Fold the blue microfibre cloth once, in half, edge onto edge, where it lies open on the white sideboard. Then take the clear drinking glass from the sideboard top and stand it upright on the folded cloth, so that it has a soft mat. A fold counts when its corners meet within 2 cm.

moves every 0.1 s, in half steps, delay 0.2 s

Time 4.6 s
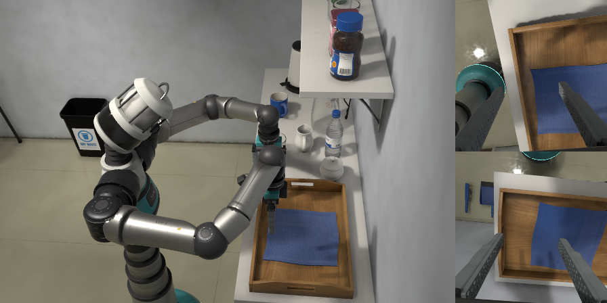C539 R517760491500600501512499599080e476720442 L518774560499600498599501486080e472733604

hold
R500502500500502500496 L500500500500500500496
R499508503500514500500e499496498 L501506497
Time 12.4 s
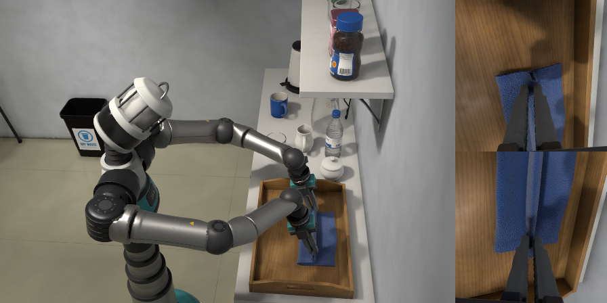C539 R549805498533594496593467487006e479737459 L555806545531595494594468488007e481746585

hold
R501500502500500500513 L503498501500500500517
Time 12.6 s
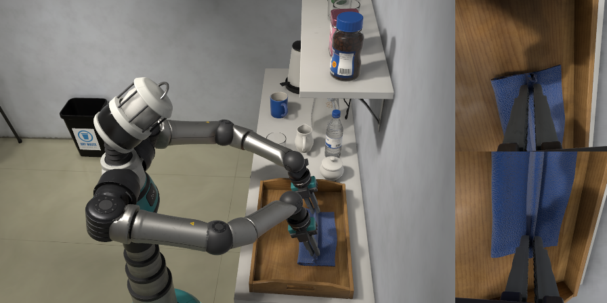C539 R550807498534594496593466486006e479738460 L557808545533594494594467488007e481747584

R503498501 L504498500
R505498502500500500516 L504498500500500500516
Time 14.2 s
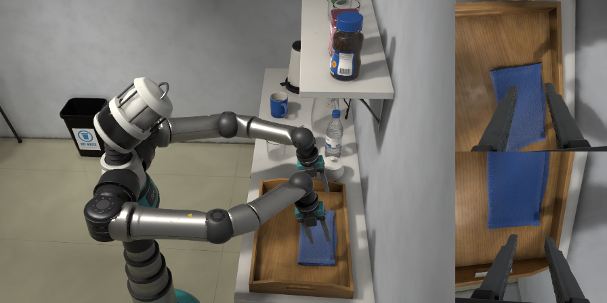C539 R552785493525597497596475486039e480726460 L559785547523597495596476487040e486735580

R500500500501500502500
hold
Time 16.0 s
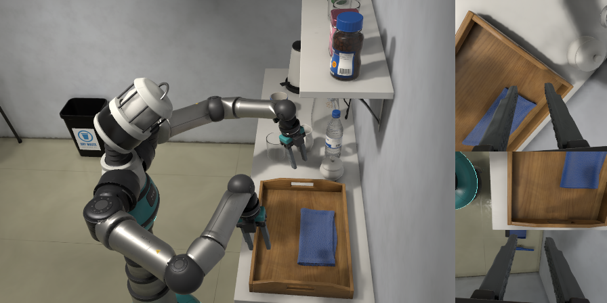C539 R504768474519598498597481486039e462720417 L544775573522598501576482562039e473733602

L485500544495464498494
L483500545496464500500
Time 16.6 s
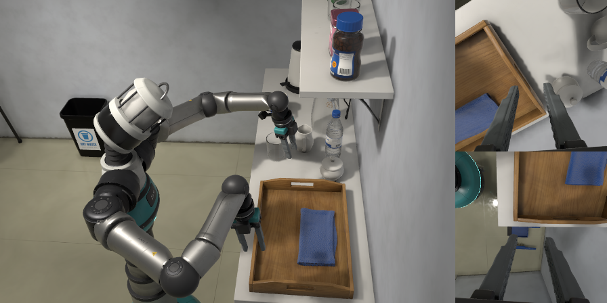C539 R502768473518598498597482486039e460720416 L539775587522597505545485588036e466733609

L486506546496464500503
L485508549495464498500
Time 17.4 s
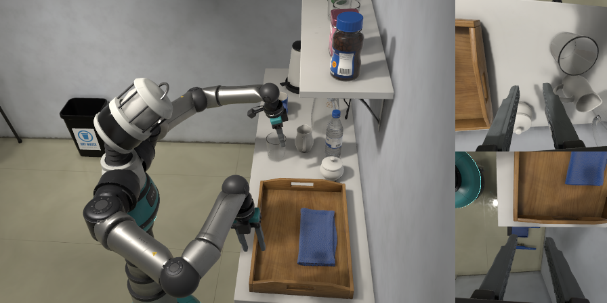C539 R502768473518598498597482486039e460720416 L532778608521597510492491599034e457733617

L489522549497466497503
L498534537497474499500
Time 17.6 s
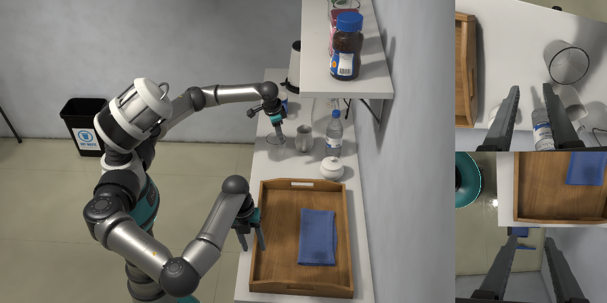C539 R502768473518598498597482486039e460720416 L531779613520597511478493597034e455733618

L502544523498486501496
L504532509
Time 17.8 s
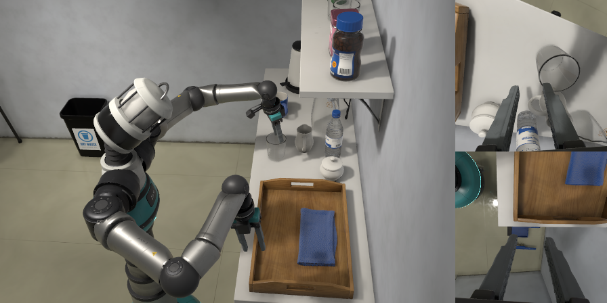C539 R502768473518598498597482486039e460720416 L530781618519597512465495594037e453733619

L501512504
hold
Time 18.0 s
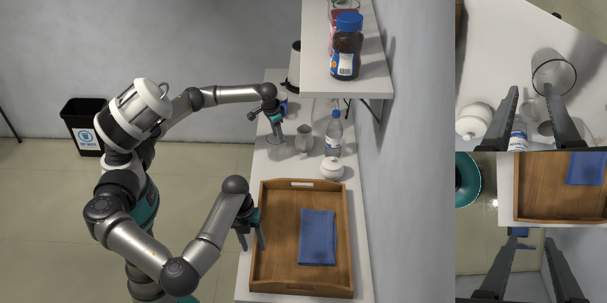C539 R502768473518598498597482486039e460720416 L531786621518597513460496591035e453734618

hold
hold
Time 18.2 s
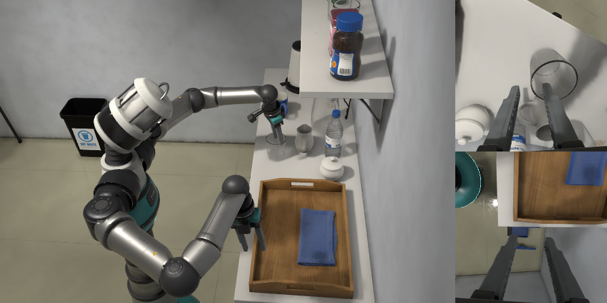C539 R502768473518598498597482486039e460720416 L531788622518597513460496591033e453734618

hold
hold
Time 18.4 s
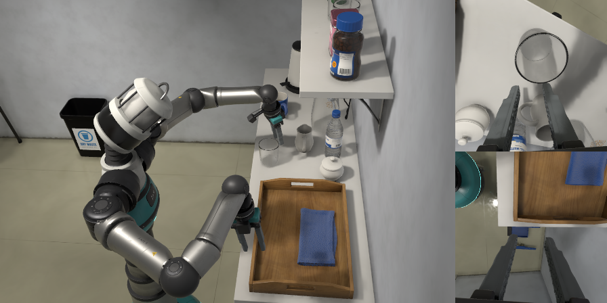C539 R502768473518598498597482486039e460720416 L531788621518597513460496591033e453734618

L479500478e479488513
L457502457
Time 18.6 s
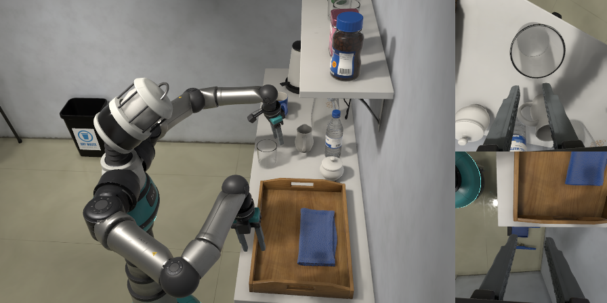C539 R502768473518598498597482486039e460720416 L531788621518597513460496591033e453734618

L451512453
L461526462
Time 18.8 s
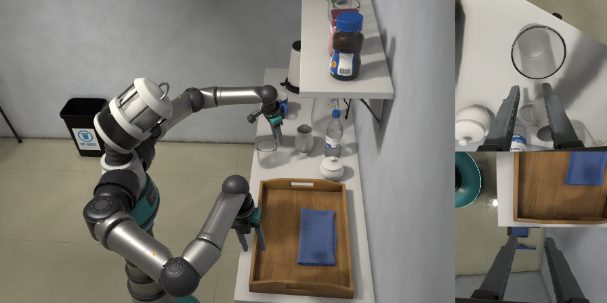C539 R502768473518598498597482486039e460720416 L529788620518597513460495591033e452734619

L482540481
L501548497
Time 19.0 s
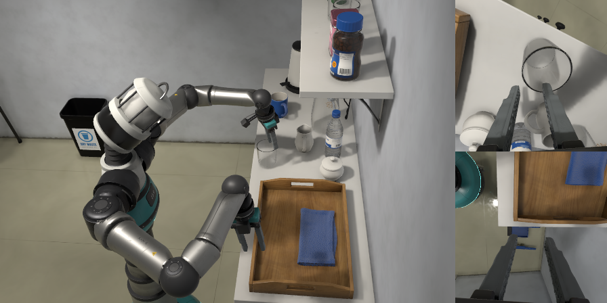C539 R502768473518598498597482486039e460720416 L524789615519597513460495591033e448732622

L508552503
L509550505
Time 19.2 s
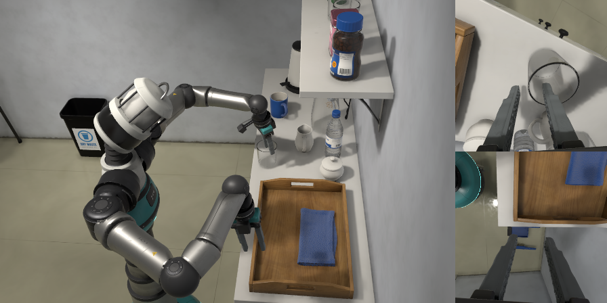C539 R502768473518598498597482486039e460720416 L521793612519597513460495591033e446732622

L507548506
L507544506
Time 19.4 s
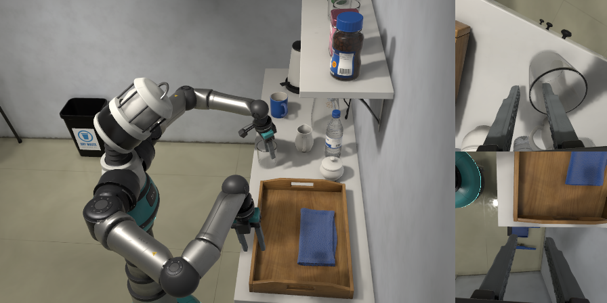C539 R502768473518598498597482486039e460720416 L522797612518597513460496591033e447734622

L504528505
hold
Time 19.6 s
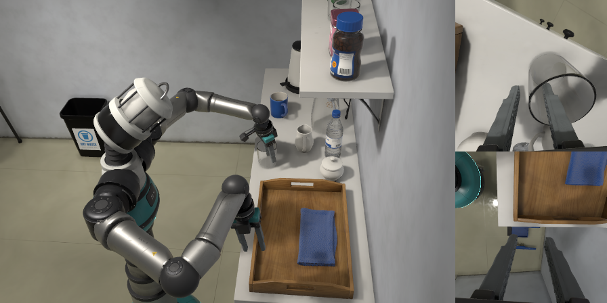C539 R502768473518598498597482486039e460720416 L523804613518597513460496591033e448736621

hold
L500498500499500498489
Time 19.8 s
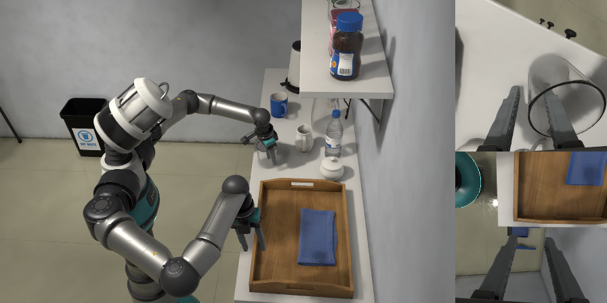C539 R502768473518598498597482486039e460720416 L524807614518598513460496591033e448737620

hold
L500500500500500500500
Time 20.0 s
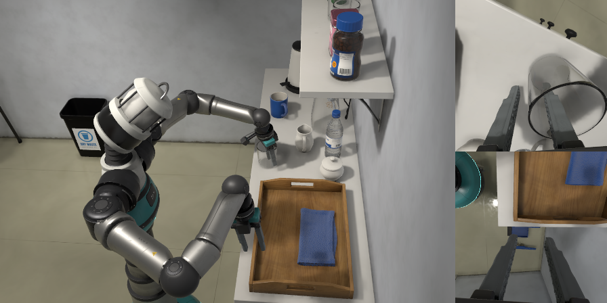C539 R502768473518598498597482486039e460720416 L524807614518597513460496591033e448737620

hold
hold
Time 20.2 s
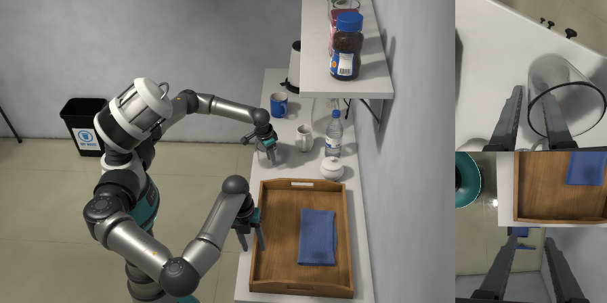C539 R502768473518598498597482486039e460720416 L523807614519597513460496591022e448737621

L500498500500500500489
hold
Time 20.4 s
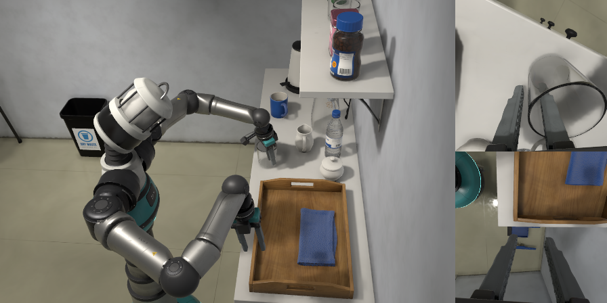C539 R502768473518598498597482486039e460720416 L524807614519597513460496591022e448737620

hold
hold
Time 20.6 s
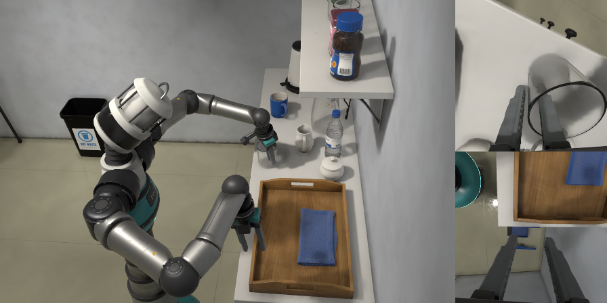C539 R502768473518598498597482486039e460720416 L523807614519597513460496591013e448737620

L500500500500500500490
hold
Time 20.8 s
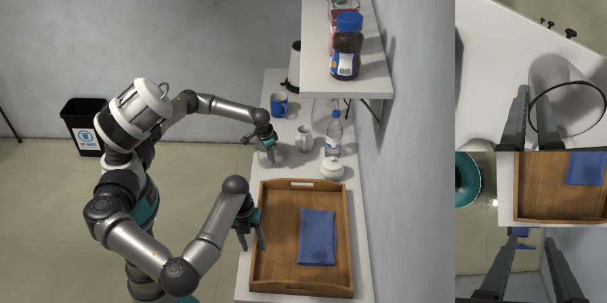C539 R502768473518598498597482486039e460720416 L524807614519597513460496591011e448737620

hold
hold
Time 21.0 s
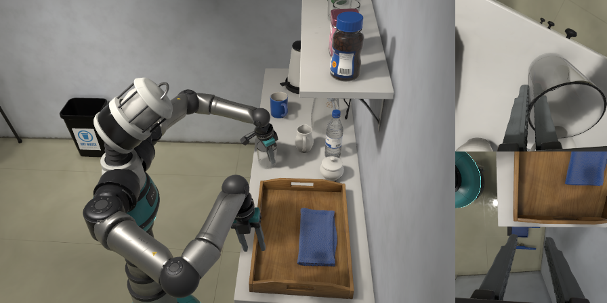C539 R502768473518598498597482486039e460720416 L523807614519597513460496591006e448737620

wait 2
L502496499
L510474498
L518446497
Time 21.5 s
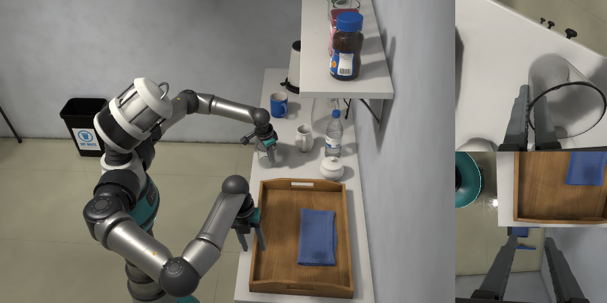C539 R502768473518598498597482486039e460720416 L524807614519597512460496591006e448737620

L525430497
L526426496
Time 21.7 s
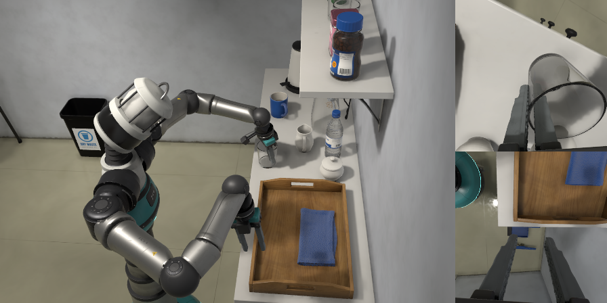C539 R502768473518598498597482486039e460720416 L524806613519597512460496591006e449737620

L525432497
L520444496
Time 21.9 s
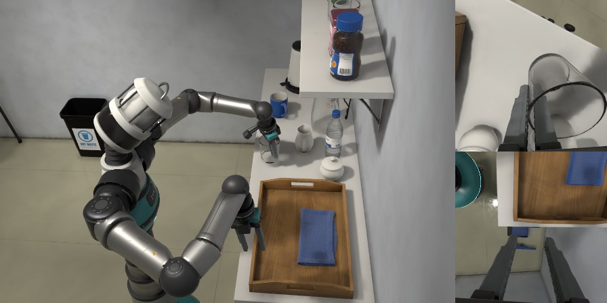C539 R502768473518598498597482486039e460720416 L527798613519597512460496591006e451736620

L513466499
hold
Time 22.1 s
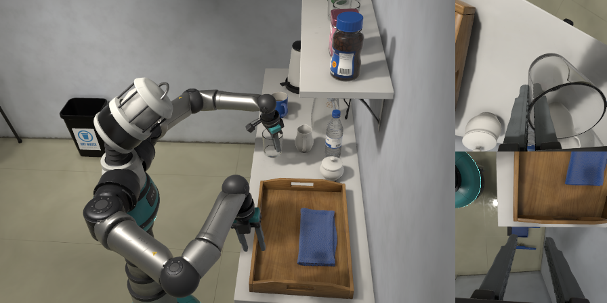C539 R502768473518598498597482486039e460720416 L530790613519597512460496591006e453735618

L500498500
hold
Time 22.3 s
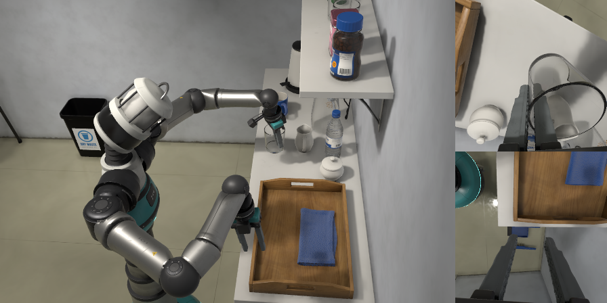C539 R502768473518598498597482486039e460720416 L531786612519597512460496591006e455735618

L500496496
L507492469502506499500
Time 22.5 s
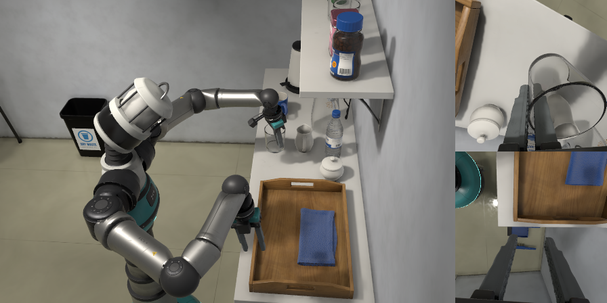C539 R502768473518598498597482486039e460720416 L531786612519597512460496591006e455735618

L516486436502510499500
L521480410500514500500e539504474
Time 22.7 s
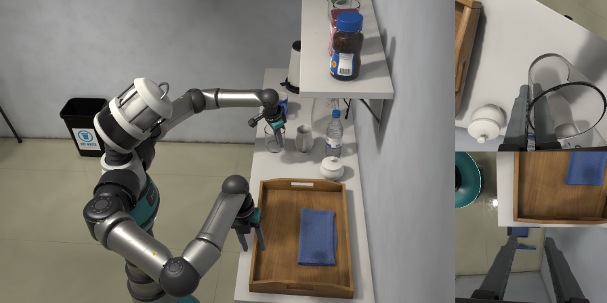C539 R502768473518598498597482486039e460720416 L531786611519597512460496592006e455735617

L522478397501516502500e545500467
L522480392500516500500
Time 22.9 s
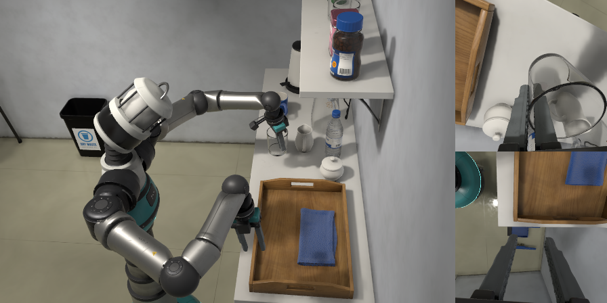C539 R502768473518598498597482486039e460720416 L533784603520597512464496593006e457735616

L524486392500516500500
L525490394500516500500
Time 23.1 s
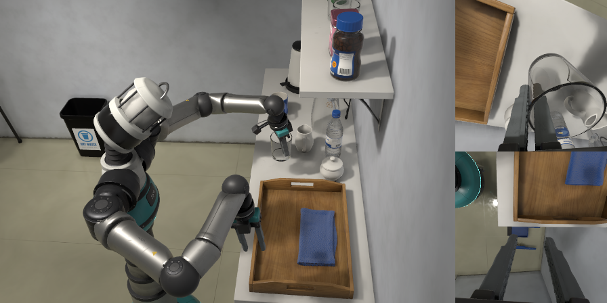C539 R502768473518598498597482486039e460720416 L536782592520597511470496595006e462735612

L525494394500514500500
L525496394500512500500
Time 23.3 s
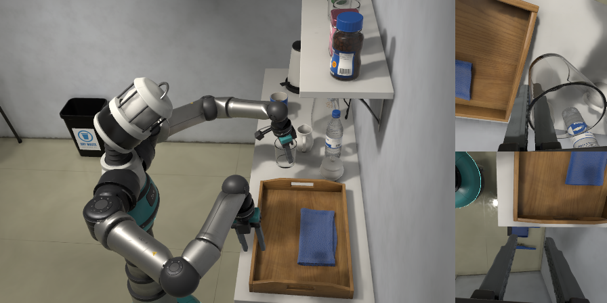C539 R502768473518598498597482486039e460720416 L538781580520597509476496597006e468736608

L524500392500512500500
L525502389500512500500
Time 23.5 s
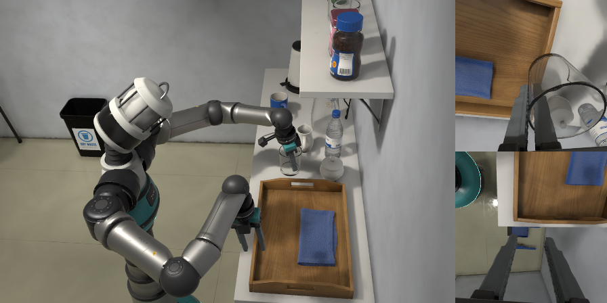C539 R502768473518598498597482486039e460720416 L541780569521597508481496598006e473737601

L523504388500512500500
L523504390501512497500e538496421
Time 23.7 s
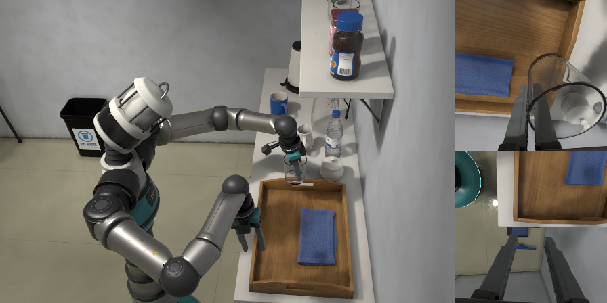C539 R502768473518598498597482486039e460720416 L544781557521597507485496599006e478738594

L526504391499512498500e535488415
L529504392500512500500
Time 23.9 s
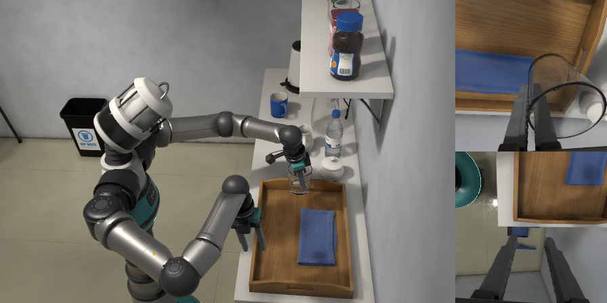C539 R502768473518598498597482486039e460720416 L546781544521598506490496599006e483739585

L529508394500512500500
L525520404501510497500
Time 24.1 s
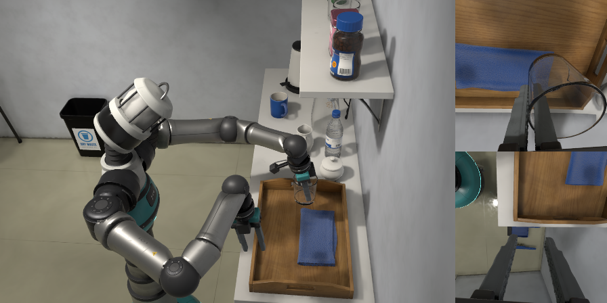C539 R502768473518598498597482486039e460720416 L549782533522598505494496600006e487738576

L521536421501508497500
L517550450500506500500
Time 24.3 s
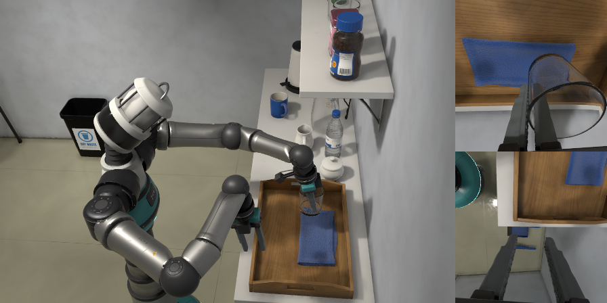C539 R502768473518598498597482486039e460720416 L552783521522598504499496600006e489736565

L511560479
L506560498
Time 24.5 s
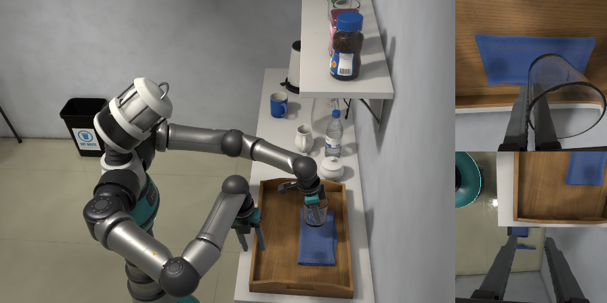C539 R502768473518598498597482486039e460720416 L554788513522597504501496600006e490736556

L503550501
L503536501
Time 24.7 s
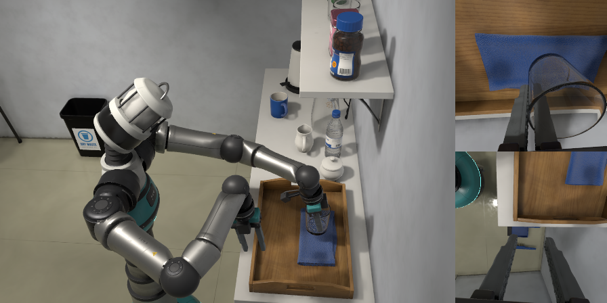C539 R502768473518598498597482486039e460720416 L555795512522598504502496600006e490738551

L501524502
L501510502
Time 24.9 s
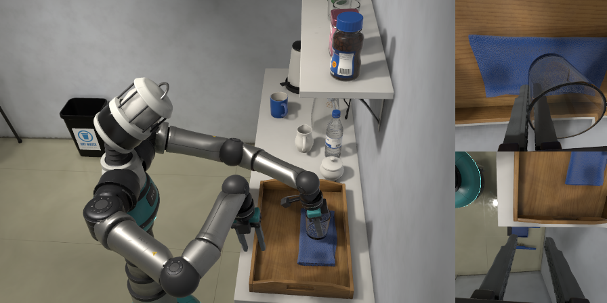C539 R502768473518598498597482486039e460720416 L556800512522597504502496600006e489741550

hold
L498500501
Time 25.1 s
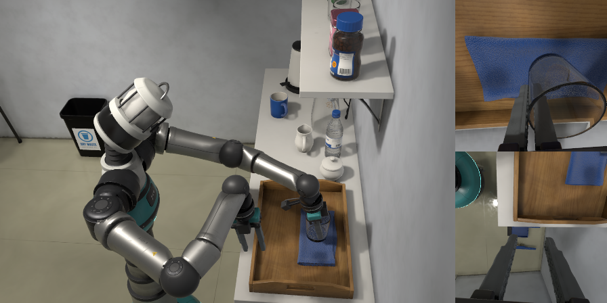C539 R502768473518598498597482486039e460720416 L556802512522597504502496600006e489742549

hold
hold
L500500500500500500515
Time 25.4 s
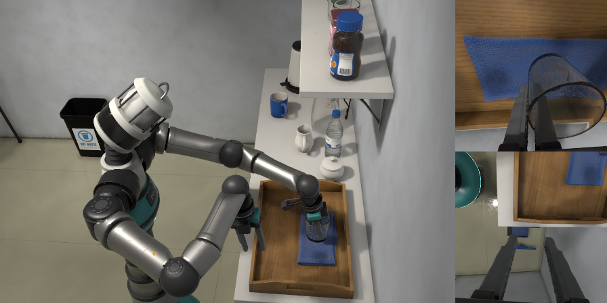C539 R502768473518598498597482486039e460720416 L556802512522597504502496600006e489742549

L500500500500500500508
hold
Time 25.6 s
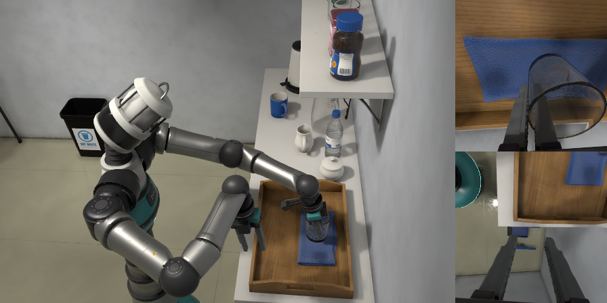C539 R502768473518598498597482486039e460720416 L556802512522597504502496600006e489742550

hold
L500500500500500500514
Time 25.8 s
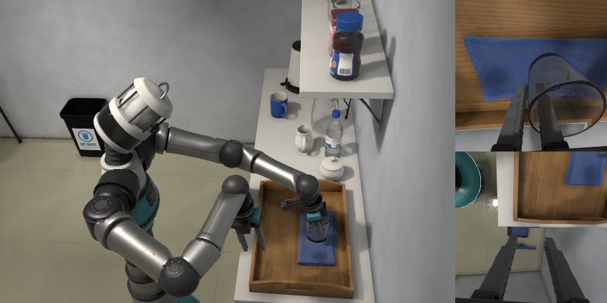C539 R502768473518598498597482486039e460720416 L556802512522597504502496600014e489742550

hold
hold
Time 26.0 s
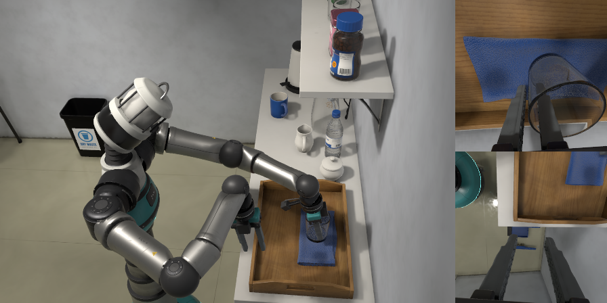C539 R502768473518598498597482486039e460720416 L556802512522597504502496600015e489742550

hold
L498494501
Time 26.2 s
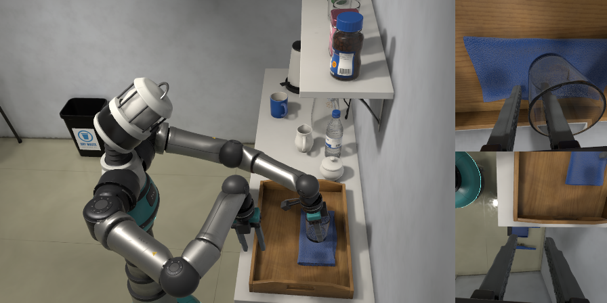C539 R502768473518598498597482486039e460720416 L556802512522597504502496600028e489742550

L493470498
L487442499
